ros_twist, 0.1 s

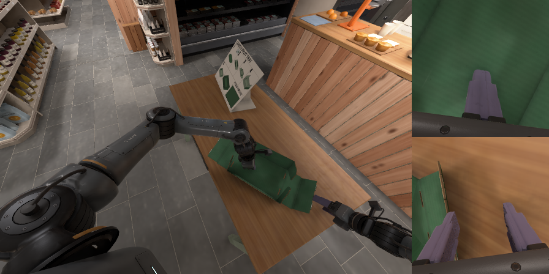R 611 -283 38, 32 46 -83, 12 -89 -45, 60. L 564 33 19, 18 -38 -91, -90 -43 0, 0. Base. Camera 213 45 706, 40 36 -84, 66 -75 0

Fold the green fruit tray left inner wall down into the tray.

right_twist: {linear: {x: -0.013, y: 0.080, z: 0.013}, angular: {x: 0.35, y: 0.06, z: -0.06}}
right_gripper: {position: 0.060}
left_twist: {linear: {x: 0.000, y: 0.000, z: 0.000}, angular: {x: 0.00, y: 0.00, z: 0.00}}
left_gripper: {position: 0.001}
cmd_vel: {linear: {x: 0.000, y: 0.000}, angular: {z: 0.00}}
